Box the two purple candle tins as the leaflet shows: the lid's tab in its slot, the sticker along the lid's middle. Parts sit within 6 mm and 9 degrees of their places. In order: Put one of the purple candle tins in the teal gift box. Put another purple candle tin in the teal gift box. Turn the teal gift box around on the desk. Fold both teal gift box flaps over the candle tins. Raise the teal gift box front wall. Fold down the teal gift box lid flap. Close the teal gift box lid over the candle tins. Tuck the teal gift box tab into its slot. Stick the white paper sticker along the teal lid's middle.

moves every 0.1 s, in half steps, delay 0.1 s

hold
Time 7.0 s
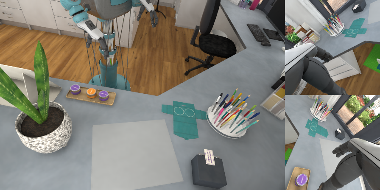C547 R462613417500600500585500447096t515488623i521606624m504606625e391514440 L521611507500600500415500553096t515512623i521394624m504394625e505604580

Le513498501
Le531492502
Le539490501
hold
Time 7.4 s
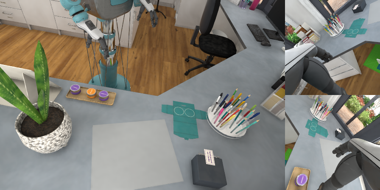C547 R462613417500600500585500447096t515488623i521606624m504606625e391514440 L521611507500600500415500553096t515512623i521394624m504394625e508604580

hold
hold
B500500499
B502500493
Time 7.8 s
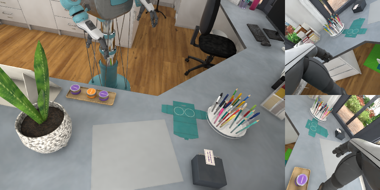C547 R462613417500600500585500447096t515488623i521606624m504606625e391514440 L521611507500600500415500553096t515512623i521394624m504394625e511603581

B504501484
B506502473
B508503463
B510503454
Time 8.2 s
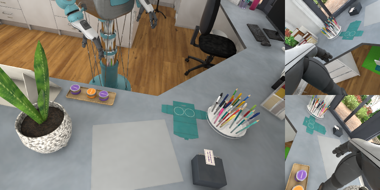C547 R455613416500600500581500442096t515488623i521606624m504606625e387514442 L520611502500600500419500558096t515512623i521394624m504394625e514603577

B512503446
B514503440
B515503434
B516504429
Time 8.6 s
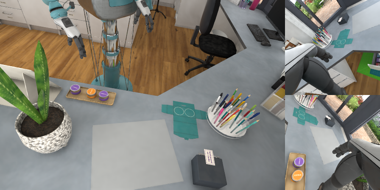C547 R436613416500600500570500428096t515488623i521606624m504606625e374514453 L514611489500600500430500572096t515512623i521394624m504394625e521603565

B517504425
B518504423
B518504423
B517504424
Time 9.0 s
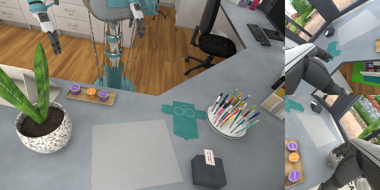C547 R410613420500600500551500414096t515488623i521606624m504606625e359514470 L504611474500600500449500586096t515512623i521394624m504394625e528603546

B516504426
B516504429
B515504434
B514503440
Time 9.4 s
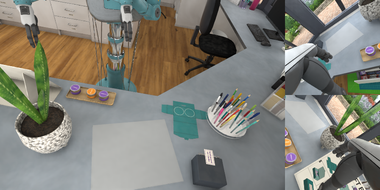C547 R387613431500600500530500405096t515488623i521606624m504606625e348514491 L490611461500600500470500595096t515512623i521394624m504394625e530603526

B512503447
B510503455
B508502464
B506501474
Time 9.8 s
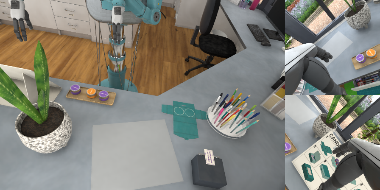C547 R373613440500600500515500401096t515488623i521606624m504606625e344514508 L479611455500600500485500599096t515512623i521394624m504394625e528603511

B503501484
B501501493
hold
hold
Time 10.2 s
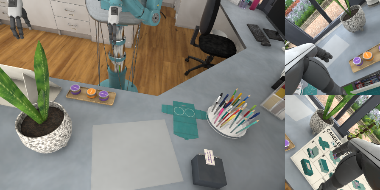C547 R369613444500600500511500401096t515488623i521606624m504606625e343514513 L476611453500600500489500599096t515512623i521394624m504394625e527603506

hold
hold
hold
hold
R500502500 L500502500
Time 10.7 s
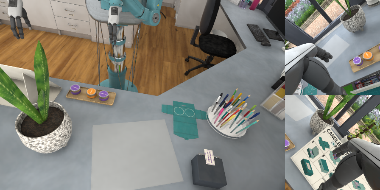C547 R369613444500600500511500401096t515488623i521606624m504606625e343514513 L476611453500600500489500599096t515512623i521394624m504394625e527603507

R500510500e499514503 L500510500e513504484
R500522500e498528505 L500522500e517514478
R502534499e498540505 L502534499e509530485
R500542500e497548503 L500542500e502542495
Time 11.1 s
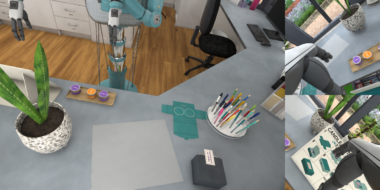C547 R369616444500600500511500401096t515488623i521606624m504606625e343517514 L476615453500600500489500599096t515512623i521394624m504394625e530604504

R498552501e496554502 L500552500e502548499
R498556501e496558500 L500556500e503548503
R499546498e497548499 L500548500e500546500
R501542497e500544500 L500544500e499544498
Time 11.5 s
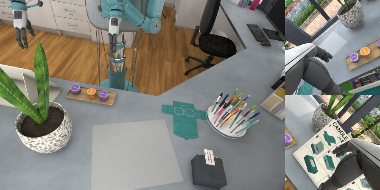C547 R369627444500600500511500401096t515488623i521606624m504606625e342528514 L476626453500600500489500599096t515512623i521394624m504394625e530614504

R500542500e500540500 L500540500e498544494
R500546500e499544498 L500544500e498546496
R500546500e499544498 L500544500e498546496
R500542500e502542499 L500542500e498544494
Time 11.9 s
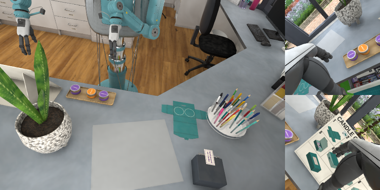C547 R369637443500600500511500401096t515488623i521606624m504606625e342537514 L476635453500600500489500599096t515512623i521394624m504394625e530624503

R500540500e502540499 L500540500e498544494
R500542500e501540497 L500542500e498544494
R500542500e501540497 L500542500e498546496
R500542500e501542497 L500544500e497546499
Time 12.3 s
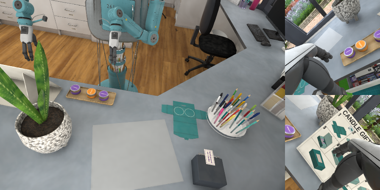C547 R369646443500600500511500401096t515488623i521606624m504606625e342546514 L476644453500600500489500599096t515512623i521394624m504394625e530634503

R500542500e502540499 L500542500e494546501
R500542500e501540497 L500542500e490548507
R500542500e502540499 L499542498e490548507
R501540502e502538499 L499544498503500501500e493546503
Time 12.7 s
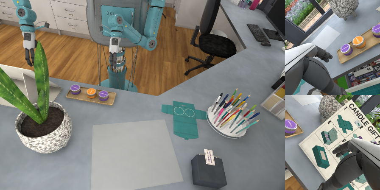C547 R369654443500600500511500401096t515488623i521606624m504606625e342555513 L476652453500600500489500599096t515512623i521394624m504394625e529644503

R500536500e503534501 L499544498504500500500e495544498
R500528500e505528502 L500536500e494542492
R500518500e503518503 L502524499e496530491
R500506500e502508504
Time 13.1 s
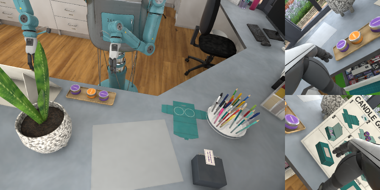C547 R369662444500600500511500401096t515488623i521606624m504606625e343562513 L476662453500600502489498599096t515512623i521394624m504394625e528653503

hold
hold
R500502500
hold
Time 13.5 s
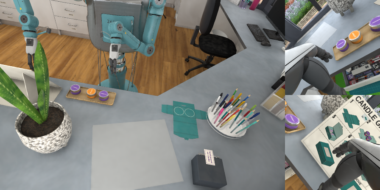C547 R369662444500600500511500401096t515488623i521606624m504606625e343563514 L476662453500600502489498599096t515512623i521394624m504394625e528655502

R504502498500498500500t500503501i500497501m500497500 L498502496t500497501i500503501m500503500
R520502491500492500500t500504501i500495501m500495500 L496504484500506500500t500496501i500505501m500505500e511494480
R542506480500486500500t500505501m500495500 L493506468500514500500t500495501m500505500e522486465
R565510470500478500500t500505500i500494500m500495500 L490510452500520500500t500495500i500506500m500505500e521484463
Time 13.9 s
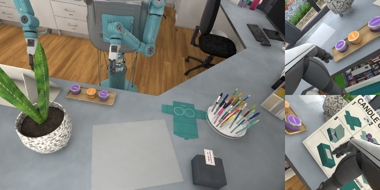C547 R372662442500600500515500401096t515491624i521601625m504602625e343564513 L476663451500600502493498600095t515509624i521399625m504398625e529655501

R581512466500474500500t500505500m500495500 L486510441501522502500t500495500m500505500e514486466
R584514462500472500500t500505501i500497501m500498500 L484512437498524501500t500495501i500503501m500502500
R583512460500470500500t500514501i500492501m500495500 L483512435498526501500t500486501i500508501m500505500
R581510461500470500500t500501500i500499500m500499500 L485512435498526501500t500499500i500501500m500501500
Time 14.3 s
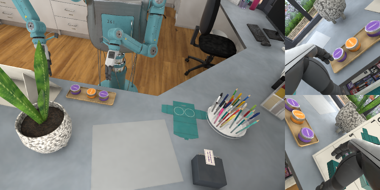C547 R387664436500600500531500405086t515497624i521597626m504598625e341574504 L473665440501600502507498600085t515503624i521403626m504402625e532651493

R582510463500470500500t500497499i500502499m500499500 L483510435499524503500t500503499i500498499m500501500
R584510462500470500500i500504499 L484510437499524503500i500496499
R583510460500470500500 L485510439498526501500
R586510461498470501500e543596449 L484512437498526501500
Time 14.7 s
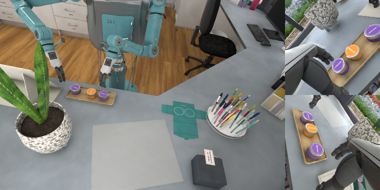C547 R407667427500600501553501415083t515498624i521596625m504596625e343600499 L469667425501600502527498596083t515502624i521404625m504404625e532647486

R583510465497472499500e546574445 L484512437498524501500e508466457
R564508473499478498500 L488508451499520503500e515466459
R542508482500486500500 L495506467499514503500e511478474
R520504491500492500500 L498504486e505490491
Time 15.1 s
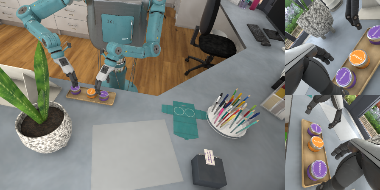C547 R422669420500600501568500426084t515498624i521596625m504596625e353617488 L467669413500600501543499590083t515502624i521404625m504404625e533640477

hold
L500500500
hold
hold
R500502500 L500502500
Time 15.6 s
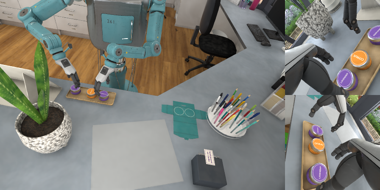C547 R424669420500600501569500428084t515498624i521596625m504596625e355619486 L467670412500600501544499590083t515502624i521404625m504404625e534639476

R499514498 L497514499
R499530498 L496528500
R499544498 L493542499
R500550500 L495548498
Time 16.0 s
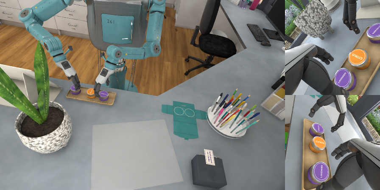C547 R423673419500600500569500428084t515498624i521596625m504596625e355620487 L466674412500600501544499590083t515502624i521404625m504404625e534640477

R500548500498500501500 L497546499
R500540500 L497540499
R498530501 L498530501
R500520500 L499520503
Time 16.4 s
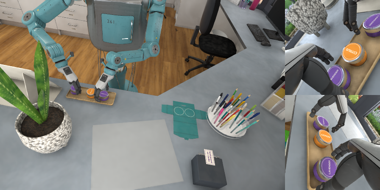C547 R423683419500600500569500428084t515498624i521596625m504596625e357624488 L465683412500600501544499590083t515502624i521404625m504404625e532642479

R501510502 L501510502
R500504500
hold
hold
Rt500504500i500497500m500497500 Lt500496500i500503500m500503500
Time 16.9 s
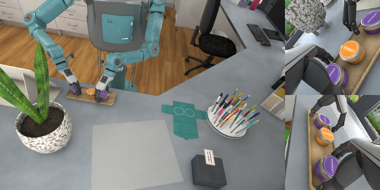C547 R423685419500600500569500428084t515498624i521596625m504596625e358625488 L465685412500600501544499590083t515502624i521404625m504404625e532642480

Rt500509500i500491500m500492500 Lt500490500i500509500m500508500
Rt500513500i500488500m500488500 Lt500487500i500512500m500512500
Rt500513500i500488500m500488500 Lt500487500i500512500m500512500
Rt500512500i500488500m500488500 Lt500488500i500512500m500512500
Rt500511500i500496500m500488500 Lt500502500i500512500m500512500
